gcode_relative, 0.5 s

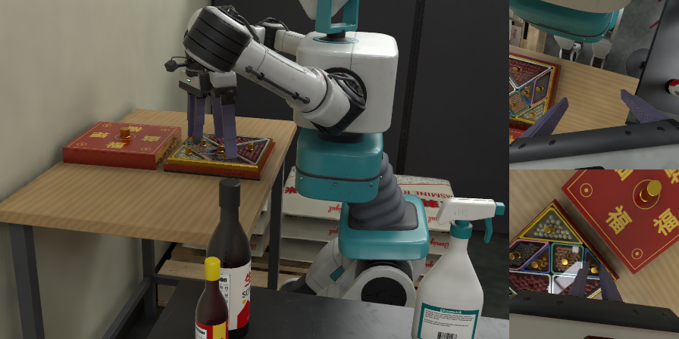R 445 -177 50, 3 3 -100, 67 -74 0, 26. L 285 148 143, -8 -4 -100, -39 92 0, 128. Base. Camera 3 1379 562, 16 -92 -36, -98 -18 3

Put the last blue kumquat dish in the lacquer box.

T1 G91 G1 X0.1 Y-0.8 Z17.4 A0.0 B0.0 C-0.3 S29.8
